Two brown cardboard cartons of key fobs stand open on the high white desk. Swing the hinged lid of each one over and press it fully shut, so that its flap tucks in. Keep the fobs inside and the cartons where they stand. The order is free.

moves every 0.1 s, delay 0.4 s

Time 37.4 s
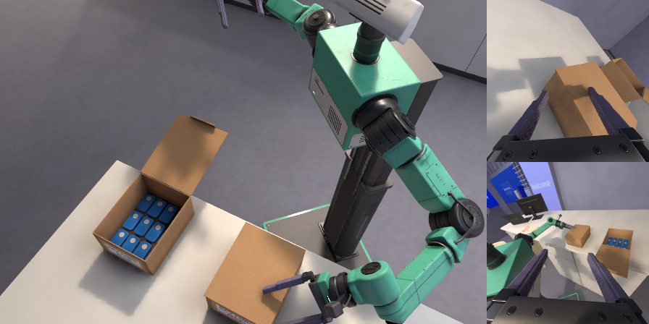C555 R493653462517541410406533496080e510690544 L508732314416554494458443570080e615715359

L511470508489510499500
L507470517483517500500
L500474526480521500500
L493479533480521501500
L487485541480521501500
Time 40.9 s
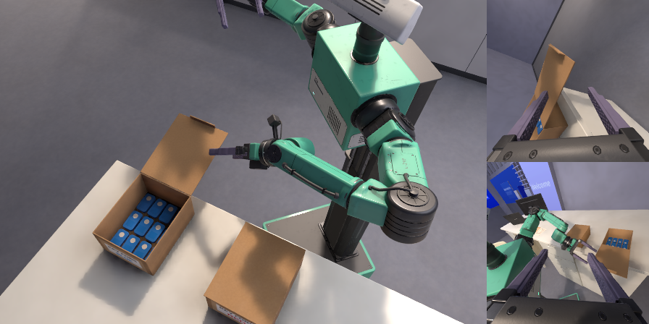C555 R493653462517541410406533496080e510690544 L478723414424554537565568535080e569668340

L471501517502500499500e464484519
L476492513505498498500
L484481504508495496500
L494472494511492495500
L501468487512490494487
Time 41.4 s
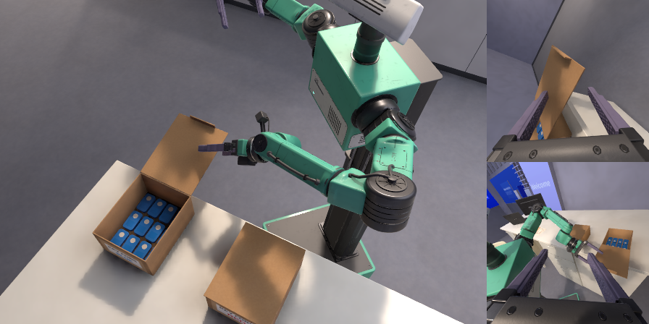C555 R492654462517541410406533496080e510690544 L466724420425554538566566536080e555662347

L503467481513489494500
L500467477513488494478
L496469474513488494500
L494472473513488494500
L492476473513488494500
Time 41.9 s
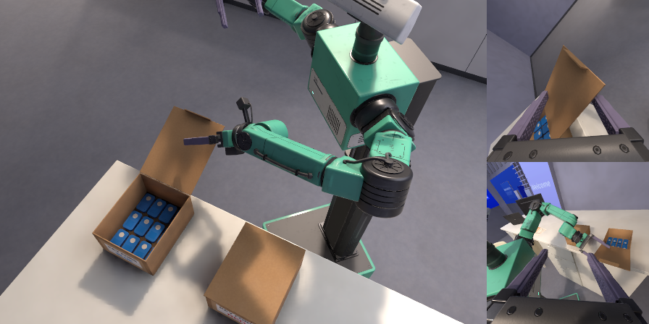C555 R493653462517541410406533496080e510690545 L463710416425554537564550558067e559658347

L491478473512488494500
L489481471512487495500e502505497
L487484470512487495500
L484489469512487495500
L481492470512486496509
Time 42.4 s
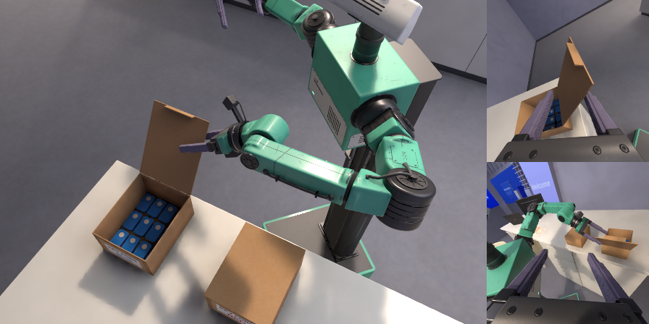C555 R493653462518541410406533496080e510690544 L459695401423555532553526581058e566662343

L480497470511486496500
L480501471511486496522
L481505472512486497500
L482508474511485498500
L482512476511485498500
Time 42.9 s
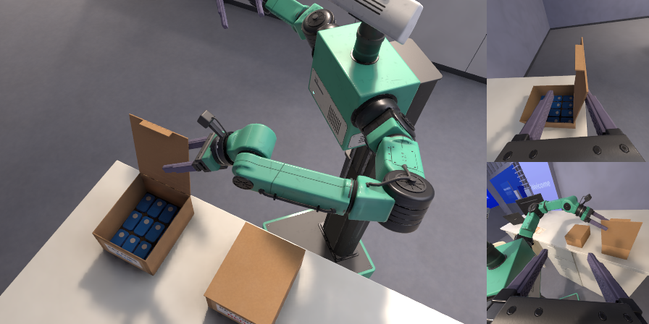C555 R493653462517541410406533496080e510689545 L448690383421556524528498596079e564662343

L482515477511486498500
L483519478511486498500
L484522479511485498500
L485525480511485498500e485507504
L487526482511485499500e486507504
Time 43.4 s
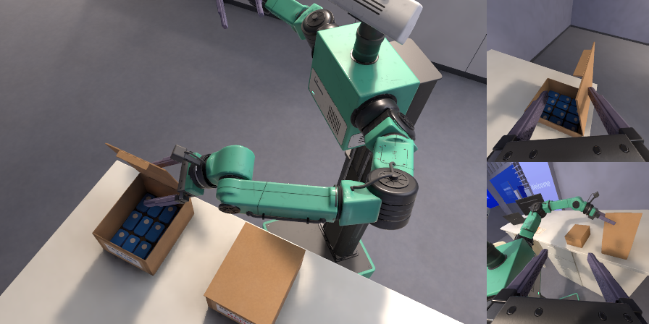C555 R493653462517541410406533496080e510689545 L438696370418556516504478597080e558663345

L492527485510485500500e488503505
L497526488509487500500
L504522488507489500500
L511518488505491500500
L515516489505492500500
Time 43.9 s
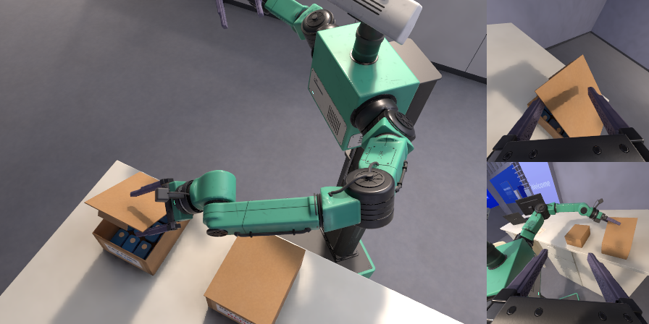C555 R493653462517541410406533496080e510690545 L430710359417556505476458588080e551665347

L514517490505492500500
L511519493504494500500
L508521496502497499500
L505518499
L503513501
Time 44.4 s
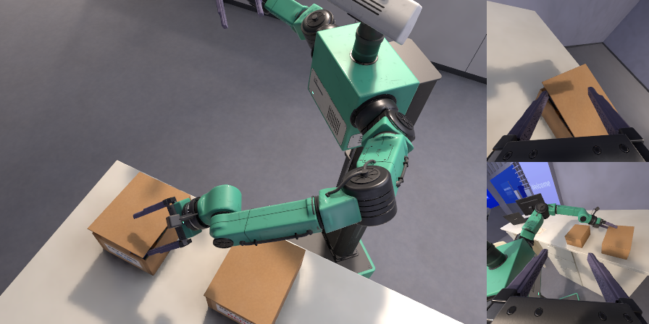C555 R493653462517541410406533496080e510690545 L435723352417556496461447575080e552663348

L502506502500500500500
L502501501
hold
hold
hold
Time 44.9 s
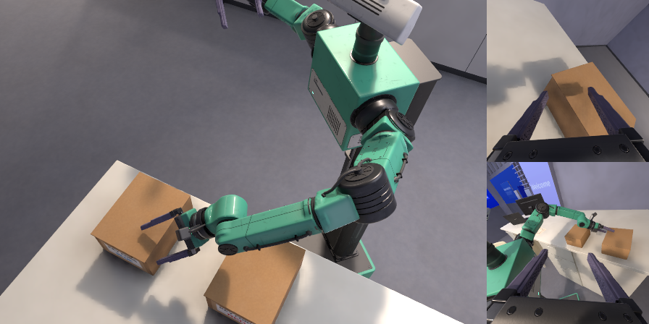C555 R493653462518541410406533496080e510690544 L436730352418556496459446574080e550663348

hold
L502500501
L502502501
L502503501
L502503500
L501502500
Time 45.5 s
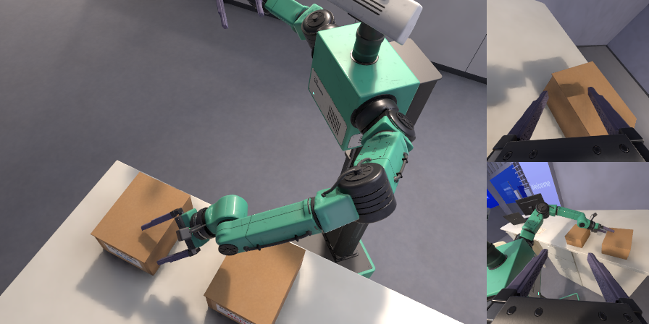C555 R493653462517541410406533496080e510690544 L436730352418556496459446574080e550663348

L501502500
L502504500
hold
hold
hold
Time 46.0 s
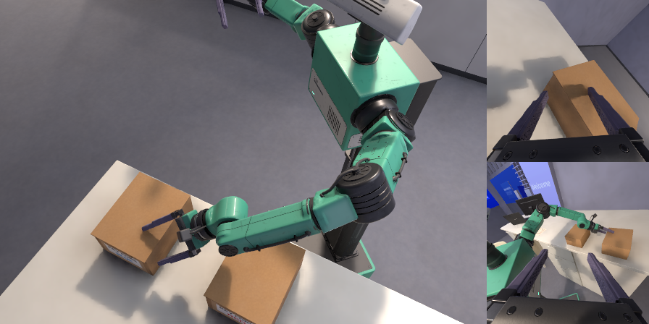C555 R493653462517541410406533496080e510690544 L436732352417556496460446574080e550664348

L509492498
L518479496
L525465495
L532459494
L536457494
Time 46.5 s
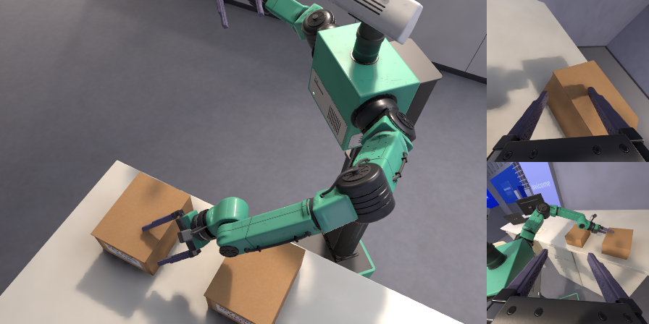C555 R492654462518541410406533496080e510690544 L439729351417556496459446574080e551663348

L535459495500500500500
L529469497
L521479499
L510489500
hold
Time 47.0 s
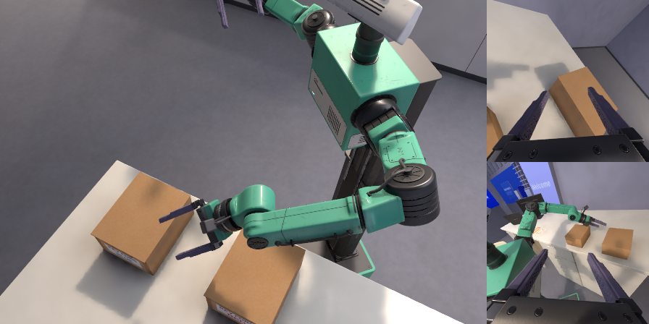C555 R493653462518541410406533496080e510690545 L454710348417556495460446574080e573659344

L501499500
hold
hold
hold
hold
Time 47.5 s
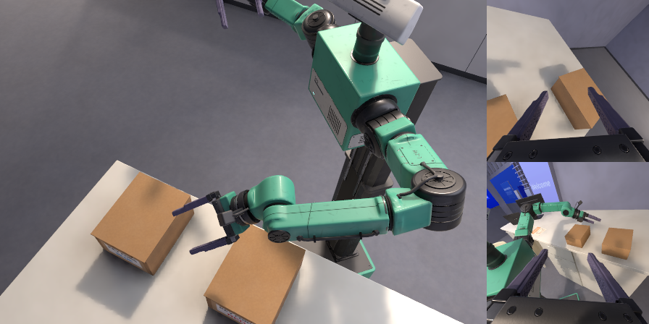C555 R492654462518541410406533496080e510690544 L459705348417556495459446574080e580660343

hold
hold
hold
hold
hold
hold
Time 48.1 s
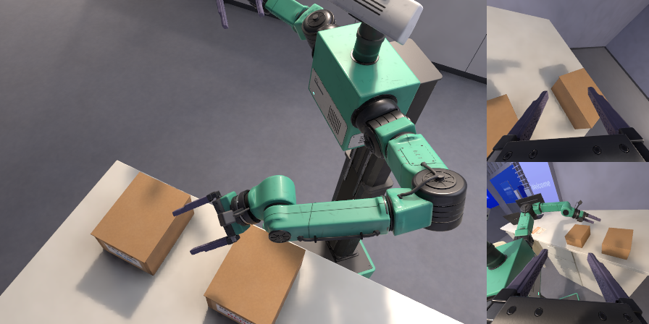C555 R493653462517541410406533496080e510690544 L459705348417556495459446574080e580660343

hold
hold
hold
hold
hold
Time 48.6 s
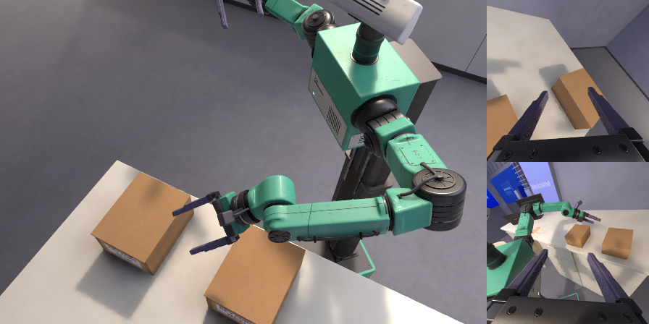C555 R493653462517541410406533496080e510690544 L459705348417556495459446574080e580660343

hold
hold
hold
hold
hold
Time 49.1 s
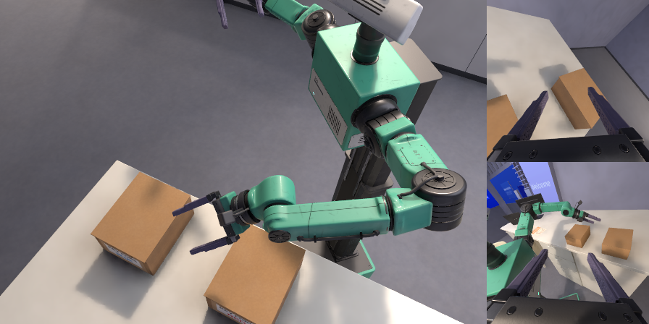C555 R493653462517541410406533496080e510690544 L459705348417556495459446574080e580660343

done
